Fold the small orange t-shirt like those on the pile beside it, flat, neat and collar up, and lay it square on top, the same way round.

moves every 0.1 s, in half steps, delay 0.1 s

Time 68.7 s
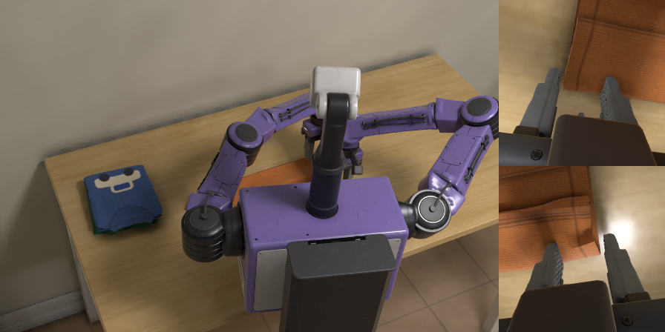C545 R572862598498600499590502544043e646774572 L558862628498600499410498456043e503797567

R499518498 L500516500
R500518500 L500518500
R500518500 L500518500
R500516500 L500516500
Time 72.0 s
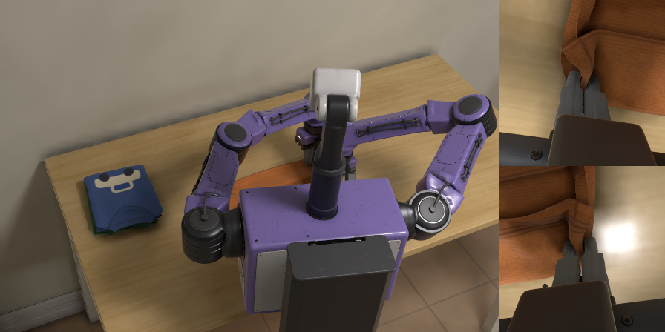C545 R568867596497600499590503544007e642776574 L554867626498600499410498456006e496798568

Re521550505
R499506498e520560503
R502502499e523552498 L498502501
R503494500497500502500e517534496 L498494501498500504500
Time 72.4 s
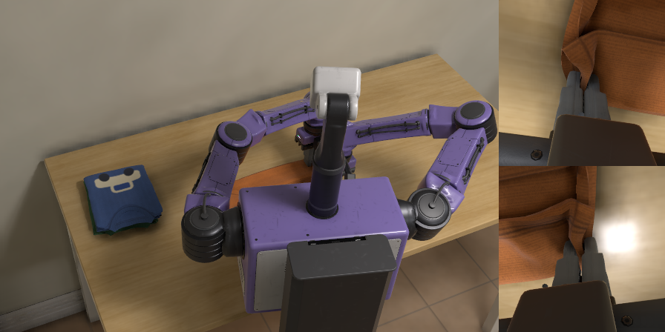C545 R568867596497600499590503544007e644782575 L554867626498600499410497456006e496797568

R500484500496500505500e514514492 L498484501497500507500
R499474498496500508500 L497474500496500508500
R496468498496500508500 L496466498497500510500
R495464496496500508500 L495464496497498510500
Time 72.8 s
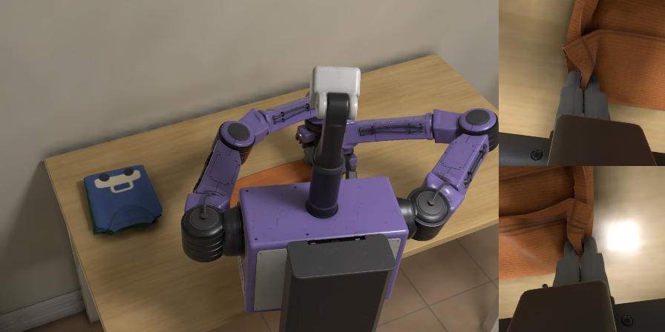C545 R568865596495600497589506544006e648786574 L554865626495600497410494456006e498797568

R492464496494500509500 L492462496495500511500
R489460495495500511500 L490460497494500509500
R489458495494500512500 L488458494494500509500
R485454493494500512500 L487454492494500512500
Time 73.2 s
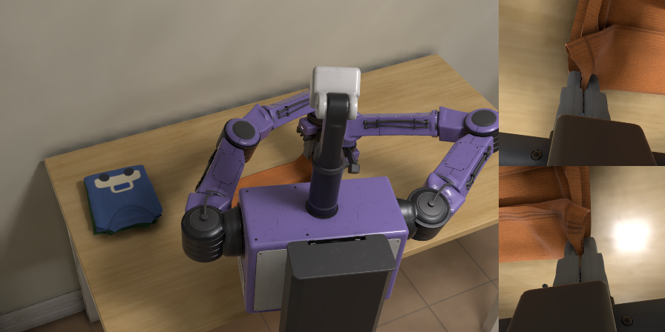C545 R567859595489599495589512544006e650784572 L552859625489599495411488456006e501794567

R483450490494500512500e509494491 L480450489493500515500
R476446487493500515500e509496491 L476448487493500515500
R474446484493500515500 L472446485493500515500
R468446483494500512500 L468446483494500512500
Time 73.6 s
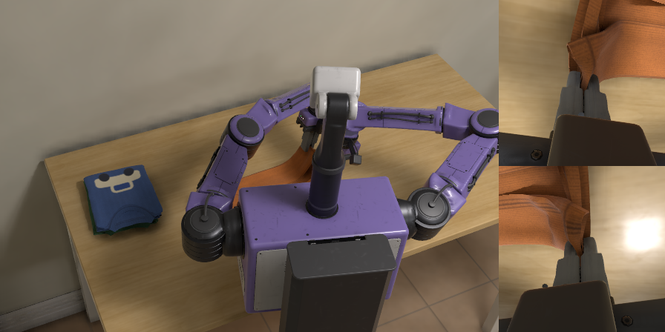C545 R564850594482598491588520543006e652783570 L549850624482598491412480457006e503790567

R464446481494500509500 L464446481495500511500e472468502
R459448480 L459446480e452466505
R455450478498500501500 L457448477498500501500
R450450474500500497500 L450448474500500497500
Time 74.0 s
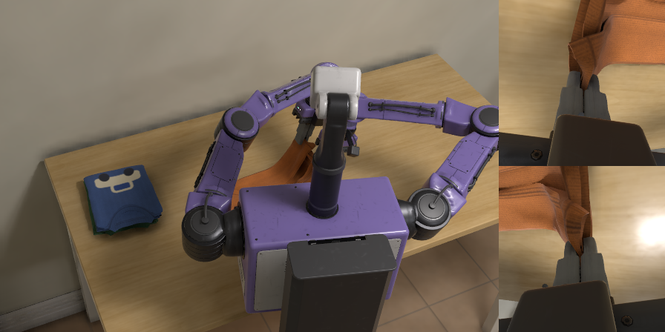C545 R558841591476596488586527543006e650780570 L544841621476596489414473457006e498784567

R445452471504500495500e452462519 L445452471501500494500
R441456468504500492500e443460521 L438456468503500493500
R437462466506500491500e433458520 L436462465503498490500
R434468466505500489500e425454519 L434468466504498488500
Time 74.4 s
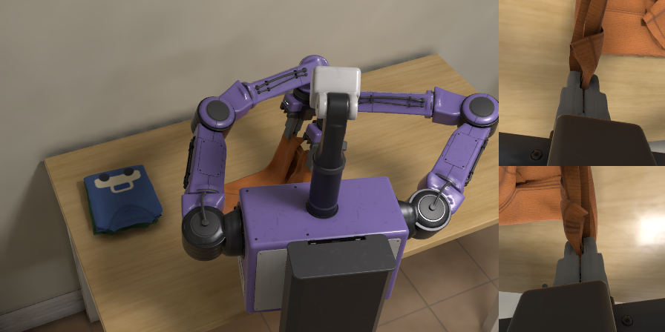C545 R549832586478597489587524543006e642773573 L535832616478597490413476457006e484777566

R433476464505500487500e416452516 L433476464505500487500
R432480463508500484500e405450511 L430480464507500483500
R430486464509500481500e397450504 L428486461509500481500
R429490462509500481500e394454499 L426490462508500480500
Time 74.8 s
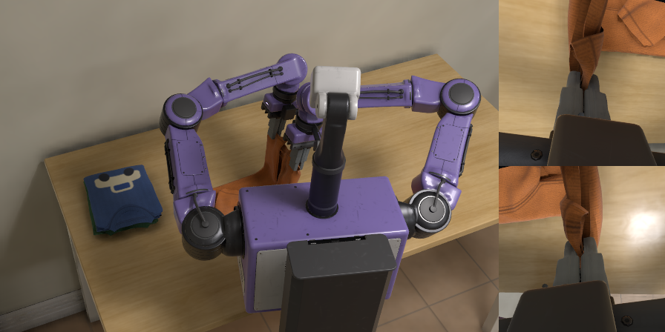C545 R537828580486599493589515544006e628765576 L523828610486599494411484456006e465773562

R428496461509500481500e391462494 L428496461509500481500
R428506461510500483500e391470492 L428506461507500483500
R431516461508500484500 L429516462506500484500
R432524463508500487500 L429524462506500484500
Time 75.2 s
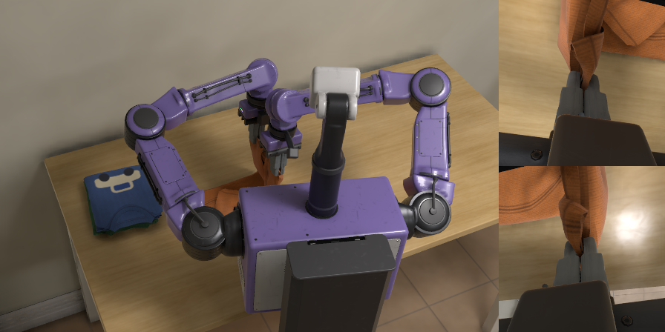C545 R525827573498600498590503544006e609757576 L511827603497600499410497456006e445775554

R433530464506500488500 L433530464505500487500
R437534466506500491500e408506484 L436534465505500489500e430542439
R440538467504498492500e416516486 L440538467504500492500e441544441
R445544471504498495500e424524490 L444544469503500493500
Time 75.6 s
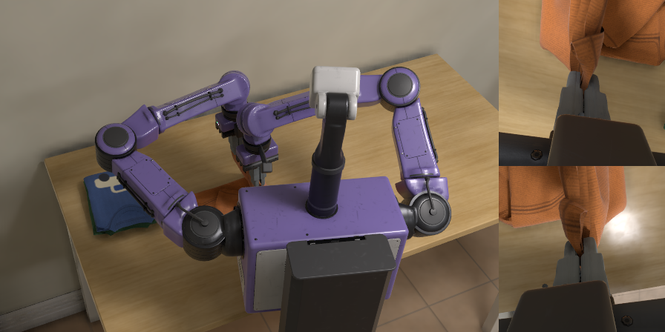C545 R513831567506600503590493544006e591756573 L499831597506600503410506456006e430781543

R449548473504500495500e429534494 L449548473503500493500
R453552475e437534494 L453552475
R457552477502500496500e443536492 L457552477502500496500
R463552479e449532490 L463552479
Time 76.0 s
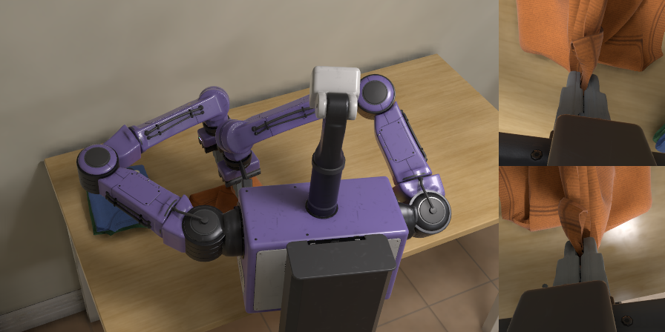C545 R504840562510599505589489544006e578761571 L489839592510599505411511456006e422789533

R468550483e457530491 L470550482500500497500
R475546486502500499500e463526492 L474548484500500497500
R478544486e468530496 L478544486
R480542489502500499500e475538503 L480542489502500499500
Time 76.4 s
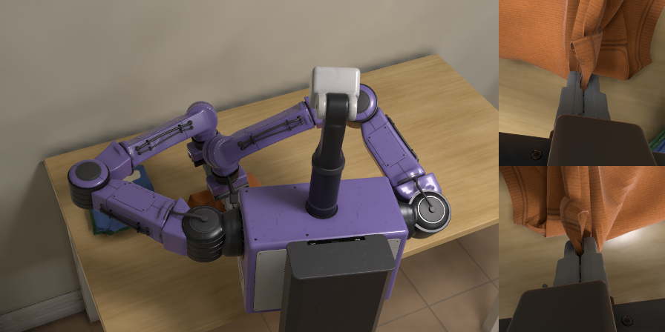C545 R498848559512599505589487544006e569766569 L483848589512599505411513456006e418793526

R483540490e481546508 L484538492
R488536494e488544511 L488536494
R491532494e489538508 L491532494
R492528496e493534507 L491528494
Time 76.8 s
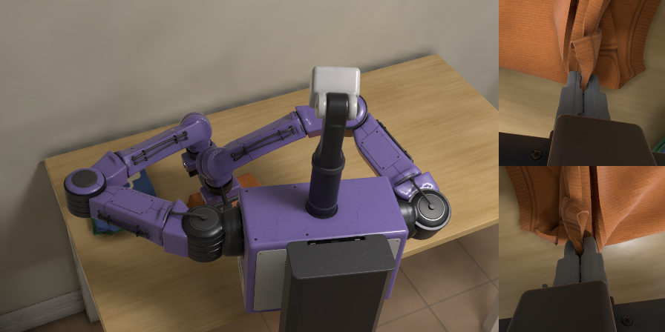C545 R494856557513599506589486544006e565773570 L480855587512599506411514456006e416796523

R492524496e493534507 L492524496
R495522496e495530506 L493522497
R496518498e496524505 L496518498
Re498516504
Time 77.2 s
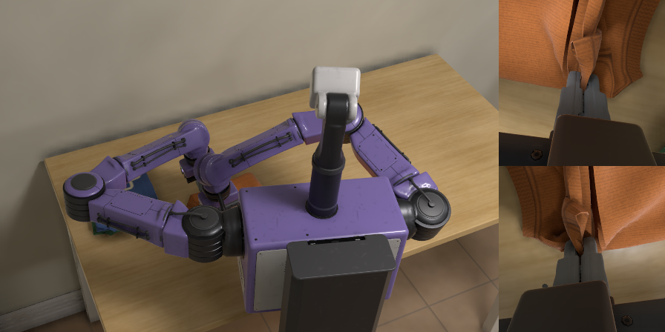C545 R493860557513599506589486544006e564779571 L479860586512599506411514456006e416798521

hold
L500500500
hold
hold
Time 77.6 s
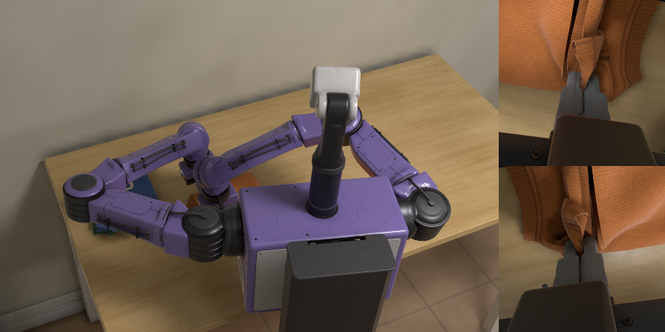C545 R493861557512599506589486544006e564781572 L479861586512599506411514456006e416798521

R498500497 L497500500
R495500496500500503500 L495500496
R492502496 L492500496500500503500
R492502496498500504500 L492500496498500504500
R492502496496500505500 L493502497497500507500
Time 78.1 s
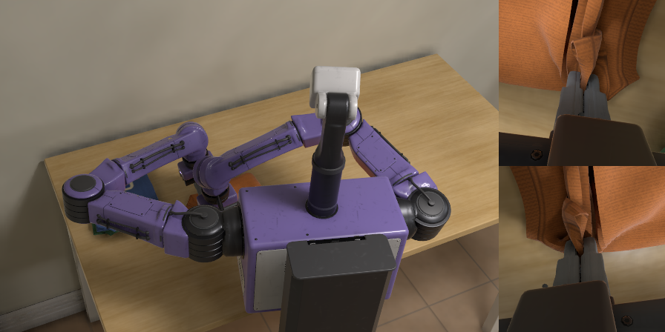C545 R492862556511599506589487544006e564781572 L478861586511599506411513456006e416798520

R492500496496500508504 L493502497496500508504
R492500496495500511500 L492502496494500509500
R492502496495500511508 L492502496495500511509
R493502497494500512500 L493502497495500513500
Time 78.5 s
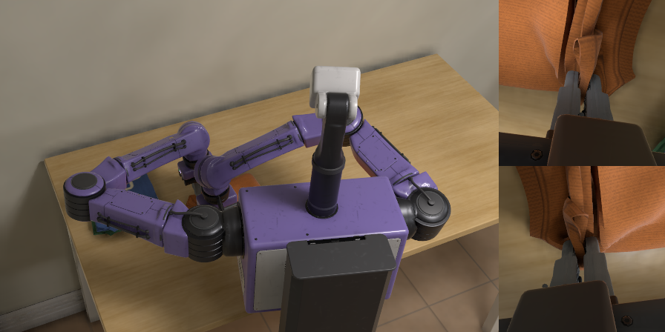C545 R490862555507600503589493544018e564782572 L476862585507600503411508456018e416798522

R495502496492500513506 L493502497493500515506
R495502496493500515500 L493502497493500515500
R495502496492500516505 L495502496492500516504
R492502496493500517500 L492502496492500516500
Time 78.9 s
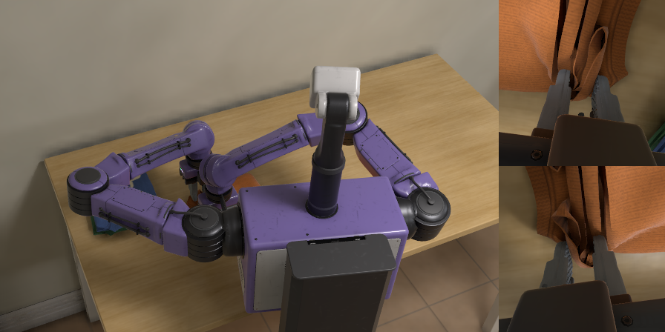C545 R489862555499600499590501544029e567783575 L475862585499600499410499456028e417797525

R492502496493500517500e529520521 L492502496492500516500
R491502494491500519500 L491502494490500517500
R489500495490500517500 L491500494491500519500
R485498493489500520500 L485498493491500521500
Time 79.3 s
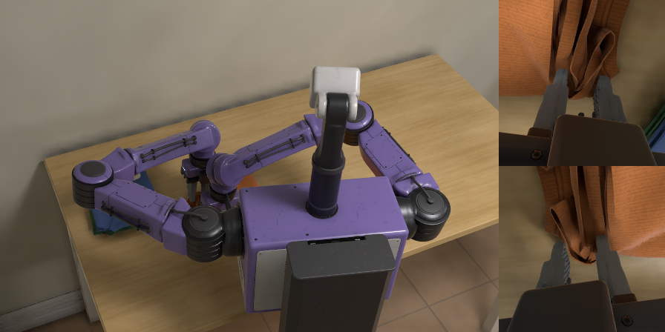C545 R488863554488599494589513544029e572786578 L474863584489599494411487456028e419795529

R481498491489500520500 L481496491491500521500
R479498488491500519500 L477496489491500519500
R477496489493500517500 L477496489492500516500
R476496487493500515500 L476498487493500515500
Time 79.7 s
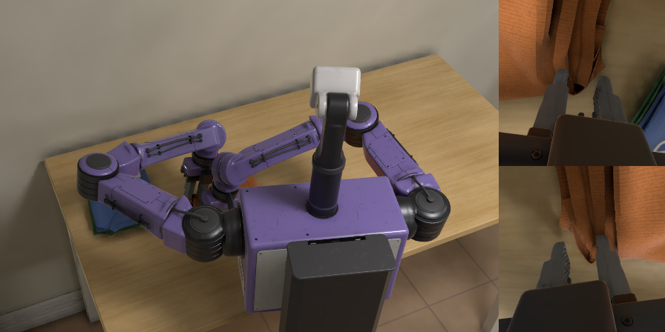C545 R485862552477597489587525543029e576789580 L470862582477597489413475457028e422793533

R475498486494500512500 L476498487494500512500e500498500
R474500487494500509500 L475500486494500509500e494504492
R475500489497500507503e490518497 L476500487496500505504
R479496491e487514495 L479496488498500504500
